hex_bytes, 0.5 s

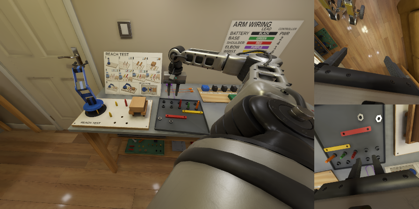R 89 335 502, 0 100 0, -100 0 6, 32. L -364 111 -199, 0 100 0, -67 0 -75, 110. Base. Head -48 40. Camera 454, 0 64 77, 100 0 0

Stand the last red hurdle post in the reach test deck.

7DE58E934800800800B63800800800800800800000800800800800800
